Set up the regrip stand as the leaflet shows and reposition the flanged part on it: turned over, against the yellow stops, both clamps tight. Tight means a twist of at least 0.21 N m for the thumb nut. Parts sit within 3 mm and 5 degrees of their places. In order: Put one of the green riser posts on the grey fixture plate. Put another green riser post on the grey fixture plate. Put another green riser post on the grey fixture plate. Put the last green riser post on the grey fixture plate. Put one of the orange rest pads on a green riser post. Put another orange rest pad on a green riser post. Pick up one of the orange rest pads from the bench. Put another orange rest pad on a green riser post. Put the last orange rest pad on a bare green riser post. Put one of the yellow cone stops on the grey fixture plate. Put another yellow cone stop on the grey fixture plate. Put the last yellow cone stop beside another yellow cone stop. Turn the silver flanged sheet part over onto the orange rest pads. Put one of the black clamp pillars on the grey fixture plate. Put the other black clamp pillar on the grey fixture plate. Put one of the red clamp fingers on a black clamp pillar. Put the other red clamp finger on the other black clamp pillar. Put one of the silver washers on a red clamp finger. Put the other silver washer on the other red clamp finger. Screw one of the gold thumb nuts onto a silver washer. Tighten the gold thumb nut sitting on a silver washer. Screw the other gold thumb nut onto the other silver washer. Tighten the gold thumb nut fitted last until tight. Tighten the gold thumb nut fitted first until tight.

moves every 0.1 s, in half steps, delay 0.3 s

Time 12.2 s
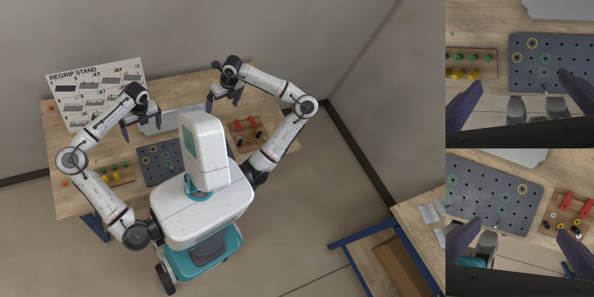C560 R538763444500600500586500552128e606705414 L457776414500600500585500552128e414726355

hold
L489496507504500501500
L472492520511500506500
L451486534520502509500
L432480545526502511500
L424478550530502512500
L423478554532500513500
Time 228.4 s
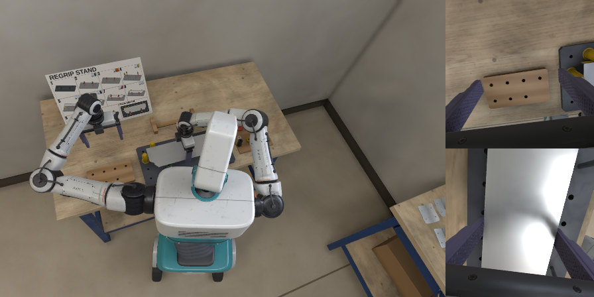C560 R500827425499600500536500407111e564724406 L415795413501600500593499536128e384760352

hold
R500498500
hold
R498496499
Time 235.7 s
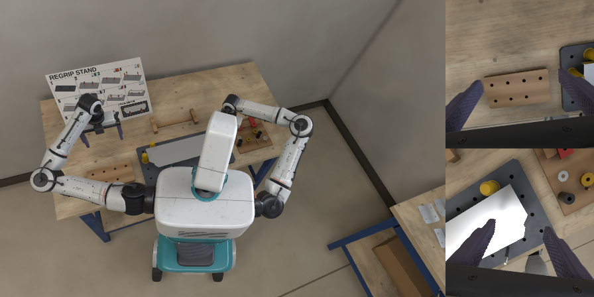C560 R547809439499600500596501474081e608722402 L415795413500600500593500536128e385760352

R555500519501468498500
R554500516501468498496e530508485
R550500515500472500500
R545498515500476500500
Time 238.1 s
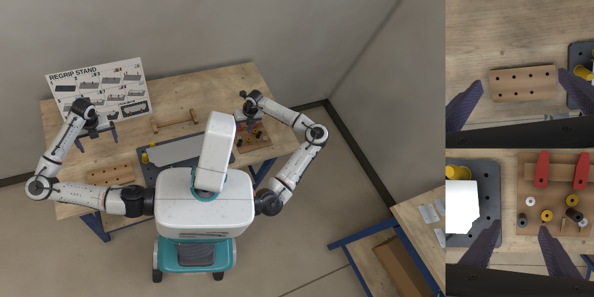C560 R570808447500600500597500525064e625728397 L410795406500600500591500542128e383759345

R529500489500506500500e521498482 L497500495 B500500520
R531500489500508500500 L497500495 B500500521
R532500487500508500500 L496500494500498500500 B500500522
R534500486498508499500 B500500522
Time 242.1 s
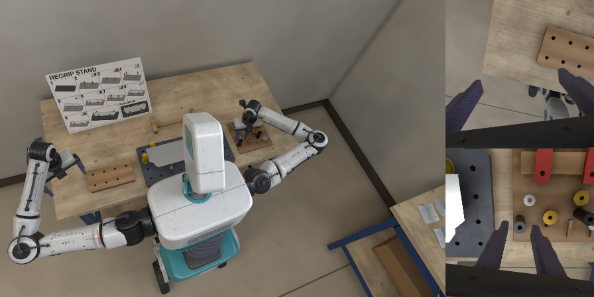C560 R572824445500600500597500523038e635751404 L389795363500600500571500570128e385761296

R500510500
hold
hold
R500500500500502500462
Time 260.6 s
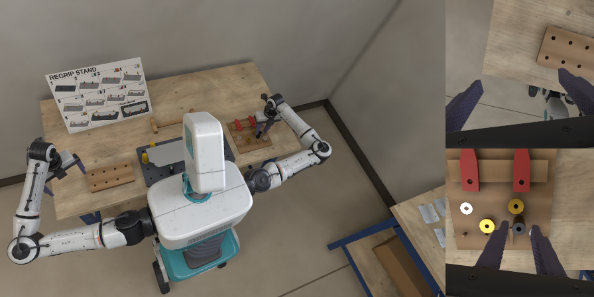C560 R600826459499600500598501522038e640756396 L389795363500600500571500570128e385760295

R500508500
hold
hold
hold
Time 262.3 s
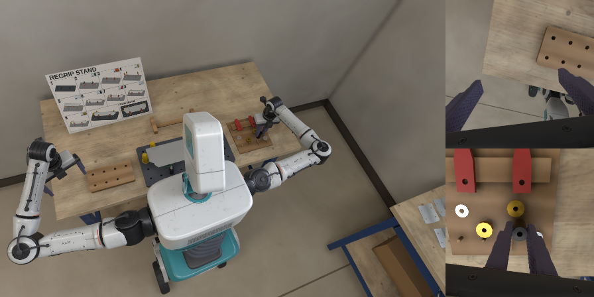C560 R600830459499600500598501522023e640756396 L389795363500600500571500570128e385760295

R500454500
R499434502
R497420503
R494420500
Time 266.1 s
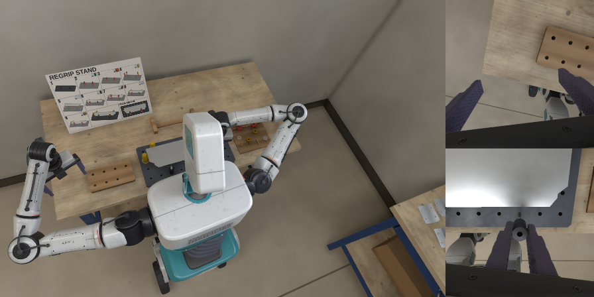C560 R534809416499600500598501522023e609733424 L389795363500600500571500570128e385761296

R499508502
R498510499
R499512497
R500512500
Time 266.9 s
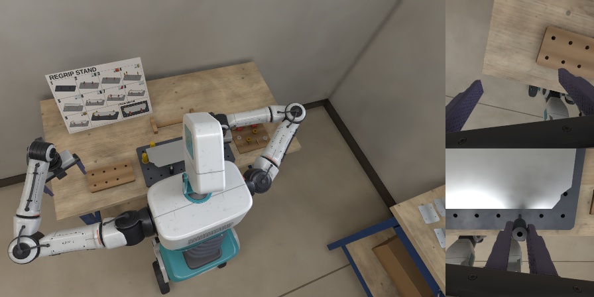C560 R534813416499600500598501522023e608735425 L389795363500600500571500570128e385761296

R498510499
R500510500
R500510500
R500510500
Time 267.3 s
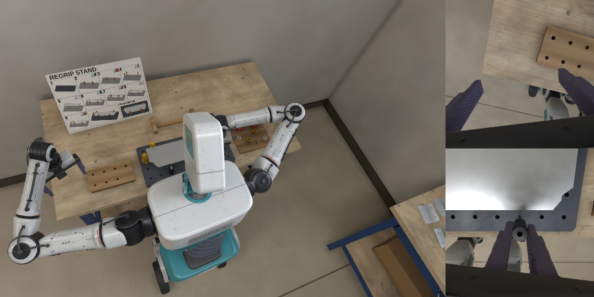C560 R534816416499600500598501522023e608735426 L389795363500600500571500570128e385761296

R500510500
R501510498
R500510500
R500510500
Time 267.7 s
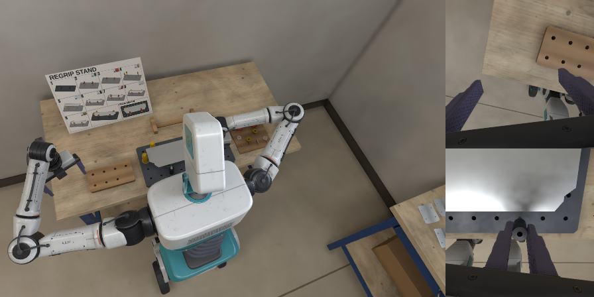C560 R534818416499600500598500522023e607736426 L389795363500600500571500570128e385761296

R498510499
R498510499
R498510499
R500510500
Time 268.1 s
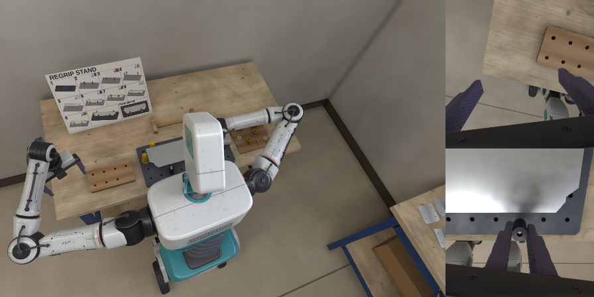C560 R534821416499600500597501522023e607737427 L389795363500600500571500570128e385761296

R500510500
R500510500
R499510502
R497510501
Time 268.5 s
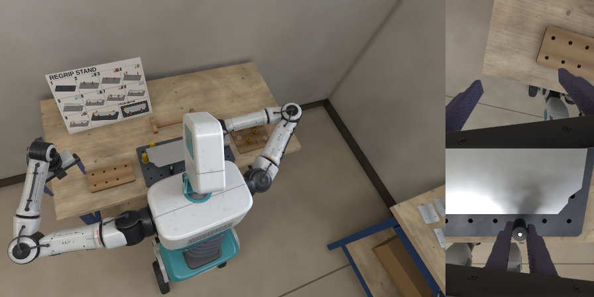C560 R534823416500600500598500522023e606738428 L389795363500600500571500570128e385761296

R498510499
R500510500
R500510500
R500512500
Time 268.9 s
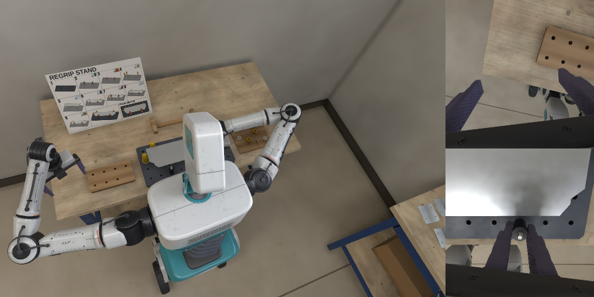C560 R534825416500600500598500522023e606740428 L389795363500600500571500570128e385761296

R500512500
R500508500
hold
R500500500
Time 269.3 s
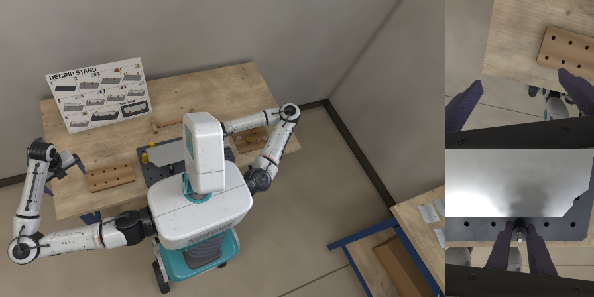C560 R534828416499600500597501522023e606741428 L389795363500600500571500570128e385761296

hold
hold
hold
hold
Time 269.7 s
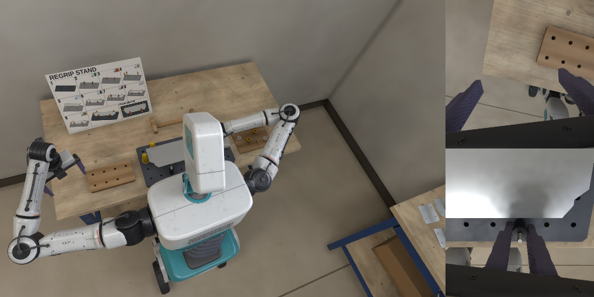C560 R534828416499600500598501522023e605741429 L389795363500600500571500570128e385761296

hold
R500500500500500500515
hold
hold
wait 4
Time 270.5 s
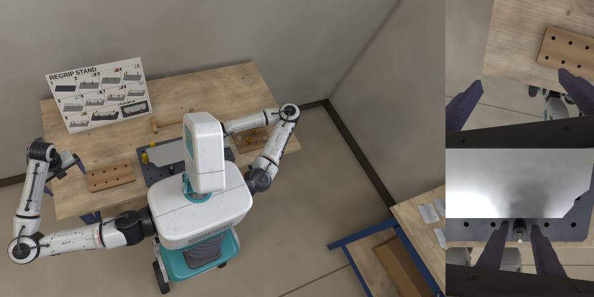C560 R534828416499600500598500522038e606741428 L389795363500600500571500570128e385761296

hold
R500478500
R499456502
R499440502
R503432505
R514442520500498500500
R526460536500498500504
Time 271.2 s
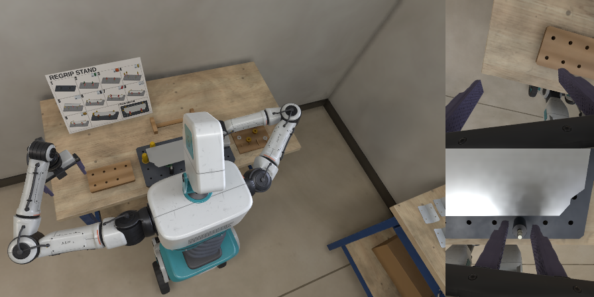C560 R534825416499600500598501522038e607739428 L389795363500600500571500570128e385761296

R535480552498498499500
R542494563499496497500e539512477
R548502569501496498500
R548500571502496501500
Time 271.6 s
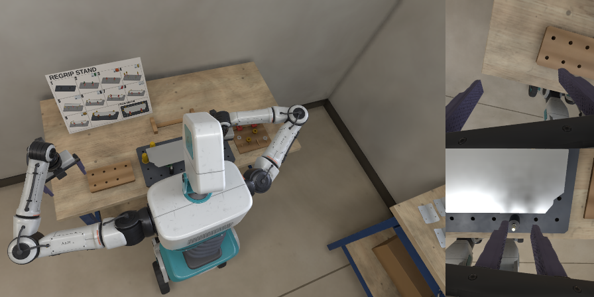C560 R537811420499600500597501523038e612737424 L389795363500600500571500570128e385761296

R547502573500496500500
R547502575501496498500
R547502575
R547500573503498499500e511502491
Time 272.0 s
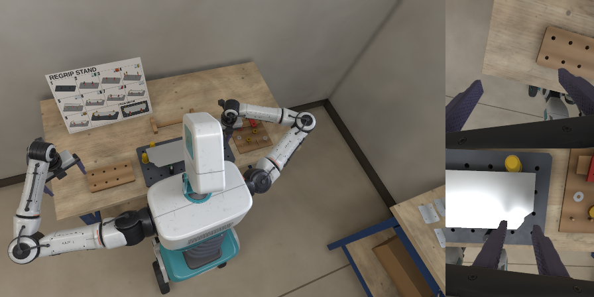C560 R545810433499600500597501525042e621741418 L389795363500600500571500570128e385761296

R550500570503496499500
R550500570501496498504
R548502571500496500500
R542502569
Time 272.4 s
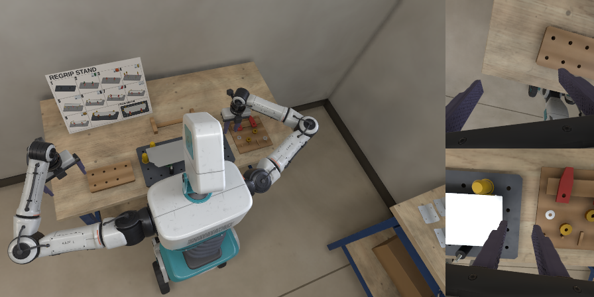C560 R557811451499600499596501528042e624743416 L389795363500600500571500570128e385761296

R537516559503498499500
R528530548
R514546526
R503554509
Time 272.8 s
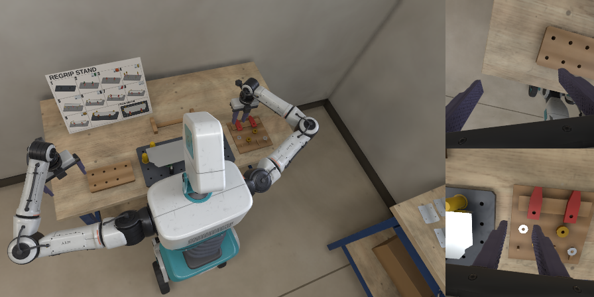C560 R568811466499600499595502531043e624744416 L389795363500600500571500570128e385760296

R499548502
R499534502
R502526501500500500503
R502524501e497500501
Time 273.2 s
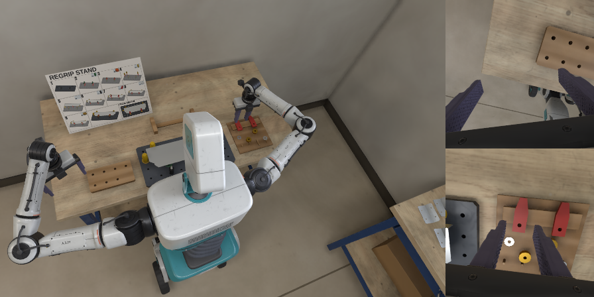C560 R572820472500600499595501532046e623747418 L389795363500600500571500570128e385760296

R500522500
R499518502502500501496
R500514500
R501508498500500500500
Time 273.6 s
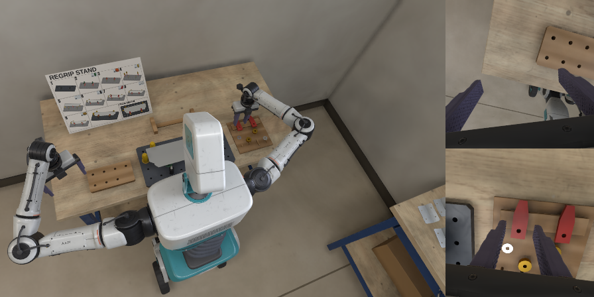C560 R572826472500600499595500532046e622748418 L389795363500600500571500570128e385761296

R501504498
R500502500
hold
hold
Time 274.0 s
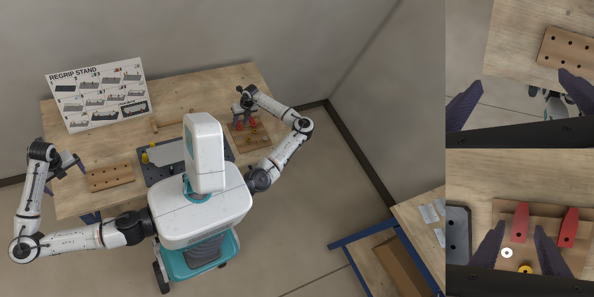C560 R572830472500600500595500532045e622749419 L389795363500600500571500570128e385761296

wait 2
R500502500
R500506500
R501510498
R500510500
R500512500
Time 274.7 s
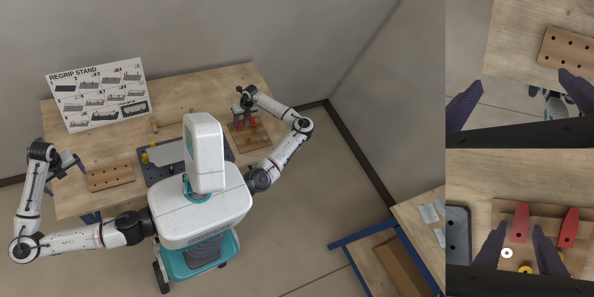C560 R572830472500600500595500532043e622749419 L389795363500600500571500570128e385761296

R500512500
R500510500
R500506500
hold
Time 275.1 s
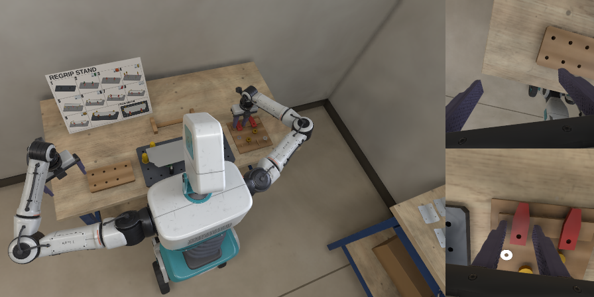C560 R572832472500600500595500532043e622749419 L389795363500600500571500570128e385761296

hold
R500500500500500500460
R500500500500500500460
R500500500500500500460
R500500500500500500465
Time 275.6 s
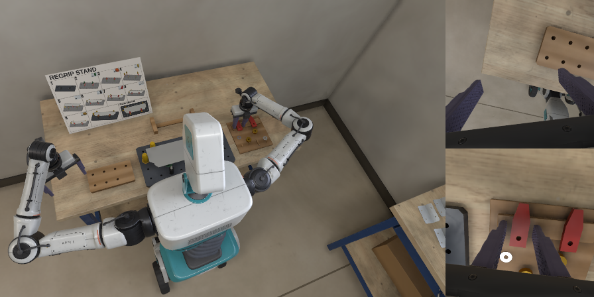C560 R572834472500600500595500532043e622750419 L389795363500600500571500570128e385761296

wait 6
R500494500
R500484500
R498468499
R498454499
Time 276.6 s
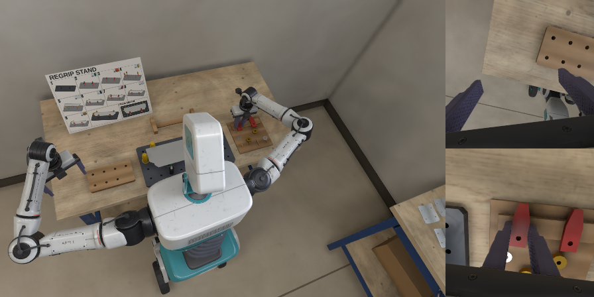C560 R572834472500600500595500532027e622750419 L389795363500600500571500570128e385761296

R497436501
R497422501
R493424496e499474497
R485434489
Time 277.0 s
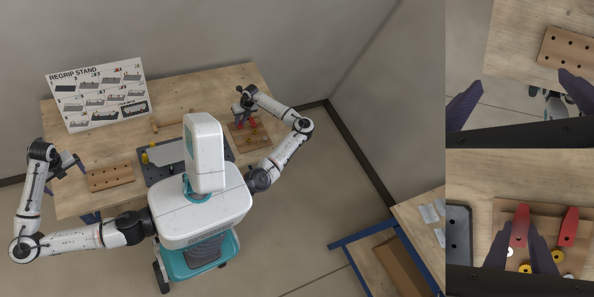C560 R572828472500600500595500532027e622748418 L389795363500600500571500570128e385761296

R470454475
R457472460
R443486451500498500500
R436496445
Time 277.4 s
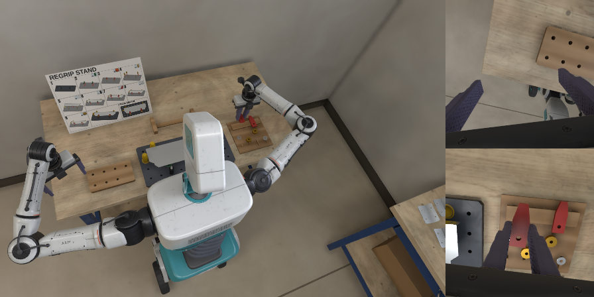C560 R570812471500600500595500532027e622744418 L389795363500600500571500570128e385760296

R433500443
R433500443e474482514
R433500442497498501500
R433496443
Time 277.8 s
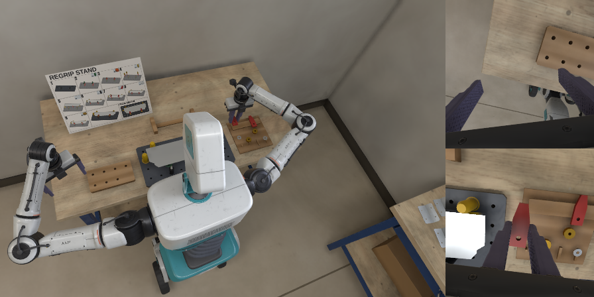C560 R560808463500600500595500532027e620742419 L389795363500600500571500570128e385760296

R433498443
R434502444
R434502446500498500500e452480522
R434502444
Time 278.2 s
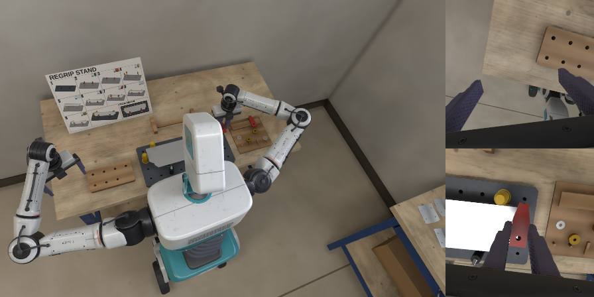C560 R544808449500600500594500533027e614738423 L389795363500600500571500570128e385761296

R435500442
R434498440
R433496442499498502500e434478514
R431496441
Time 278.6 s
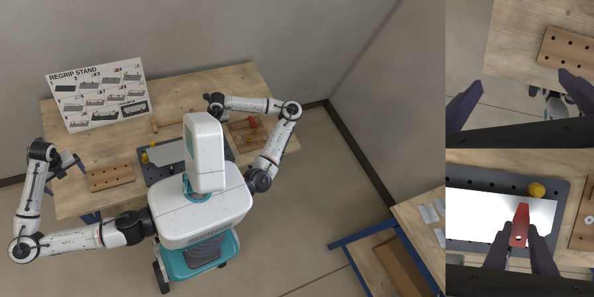C560 R529808437501600500594500534027e603734428 L389795363500600500571500570128e385761296

R431498443
R431500443
R433498443e422484501
R434498446499498502500
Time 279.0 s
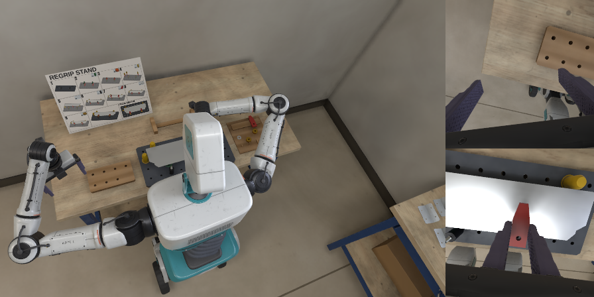C560 R514808424500600500594500535027e588730432 L389795363500600500571500570128e385761296

R434498446
R437500443e421490490
R445506450
R456512462499498502500
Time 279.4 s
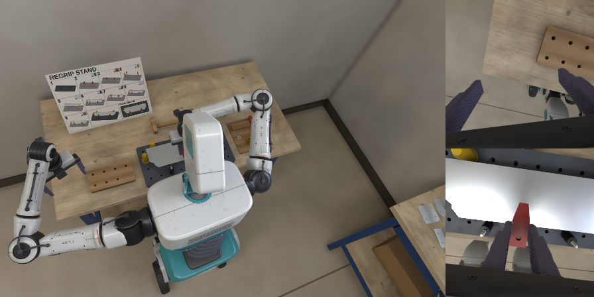C560 R499808412500600500594500535027e570727432 L389795363500600500571500570128e385761296

R475522479
R494526494
R502522501
R501514503
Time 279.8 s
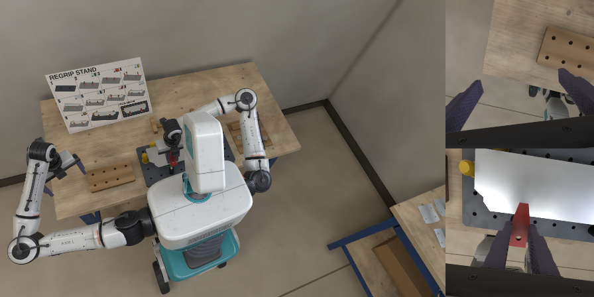C560 R488809402500600500593500536027e554726430 L389795363500600500571500570128e385760296

R500508500
R498506499
hold
hold
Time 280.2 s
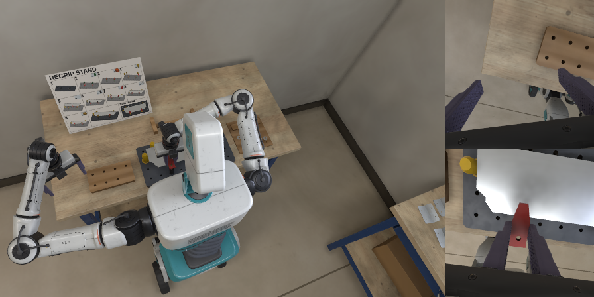C560 R486814401499600499593501536027e553728431 L389795363500600500571500570128e385760296

hold
R502500501
R501502503
R501504503
R502506501
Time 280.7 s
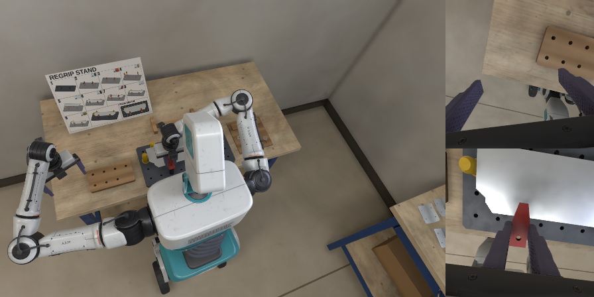C560 R486815401500600500593501536027e552729431 L389795363500600500571500570128e385760296

R501506498
R501508498
R500510500
R500510500e497498497
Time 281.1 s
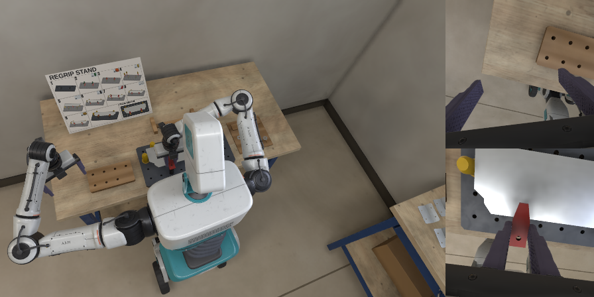C560 R486816401499600500593501536027e553729431 L389795363500600500571500570128e385760296

R500510500
R500508500
R500508500
R500510500
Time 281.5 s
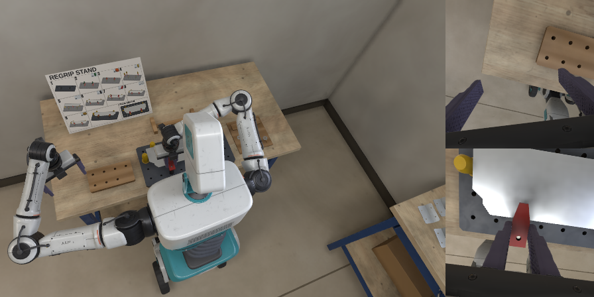C560 R486818401500600500593501536027e552730431 L389795363500600500571500570128e385761296

R500512500
R502512501
R503510499
R501510498
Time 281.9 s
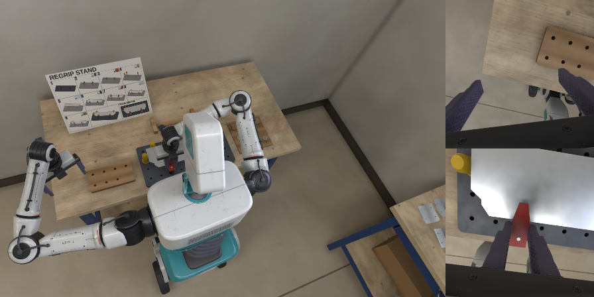C560 R486820401499600500593501536027e552731431 L389795363500600500571500570128e385761296

R501508498
R500500500
hold
hold
hold
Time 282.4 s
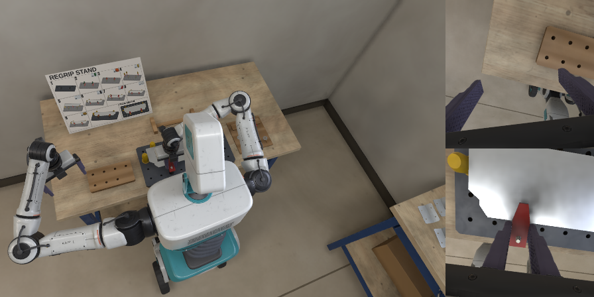C560 R486822401499600500593501536027e551732432 L389795363500600500571500570128e385761296

hold
hold
R500500500500500500517
hold
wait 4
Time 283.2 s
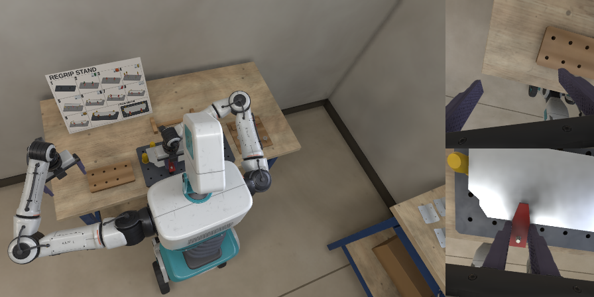C560 R486822401499600500593501536027e551732432 L389795363500600500571500570128e385761296

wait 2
R500480500
R501458503
R508446507
R518446515
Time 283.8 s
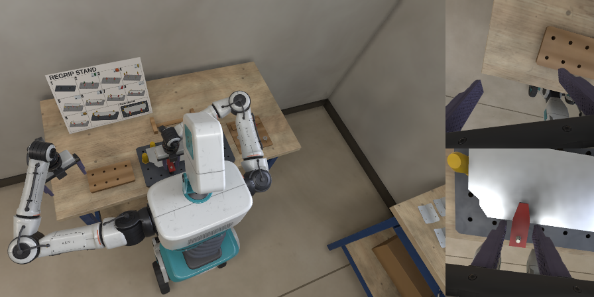C560 R486822401500600499593501536044e551732432 L389795363500600500571500570128e385761296

R540464531
R559484545
R565496551e580502508
R567500552
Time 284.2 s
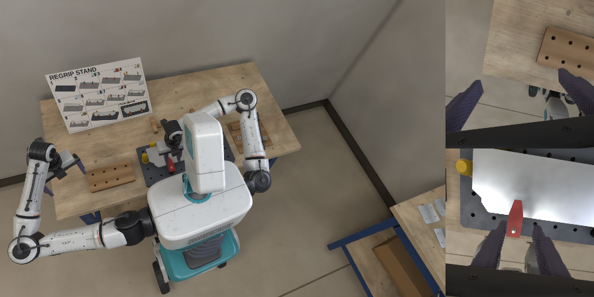C560 R489810403499600500593501536044e556727431 L389795363500600500571500570128e385761296

R567500550
R571498552
R571498552501502498500
R569500551e574510487
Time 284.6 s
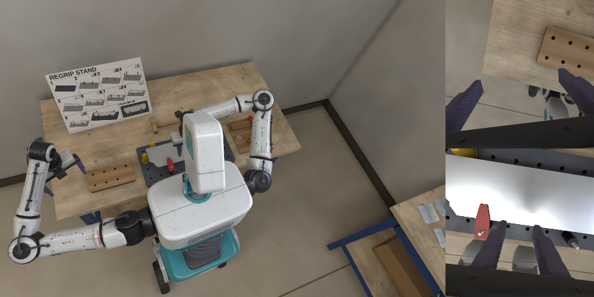C560 R504809414499600499593501536044e574728433 L389795363500600500571500570128e385761296

R567500552
R565500551
R569502553
R571504553
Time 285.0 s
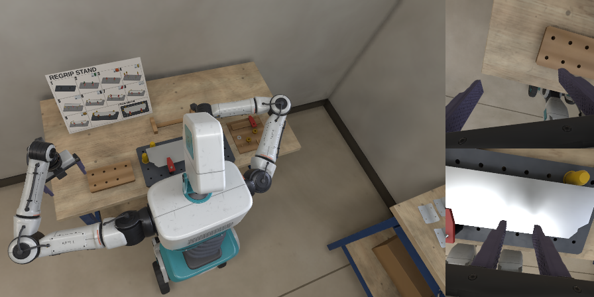C560 R519809425499600499593501536044e592731431 L389795363500600500571500570128e385761296

R573502552e560516472
R574502550
R573498552
R573498554
